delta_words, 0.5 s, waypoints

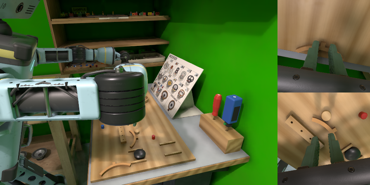R -44 416 596, 0 100 1, 96 0 -29, 19. L -109 453 1154, 1 100 1, -97 1 -22, 20. Base. Camera 505, -1 42 91, 100 3 0

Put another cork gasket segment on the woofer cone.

R right 12 down 37 near 37 ccw 7 L right 0
